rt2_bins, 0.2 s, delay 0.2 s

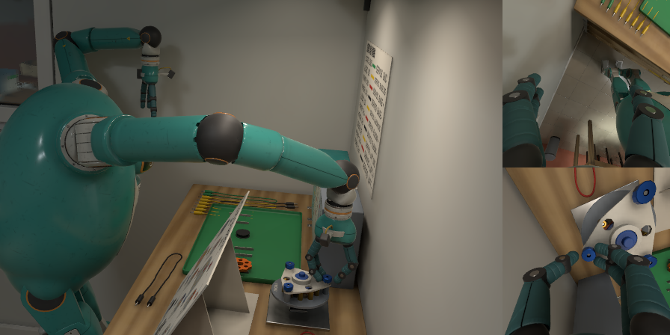R 509 -464 102, 0 0 -100, -72 70 0, 22, tips 0 -20 145, 12 20 147, -12 18 147. L 253 375 298, 0 0 -100, 0 -100 0, 126, tips 0 75 145, 12 -74 147, -12 -74 147. Base. Camera -59 -1386 691, 35 88 -31, 94 -34 7

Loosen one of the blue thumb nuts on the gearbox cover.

0 127 128 128 128 128 40 208 128 128 128 128 127 128 128 129 128 128 128 128 128 128 128 0 128 128 128 128 128 128 128 128 128 128 128 128
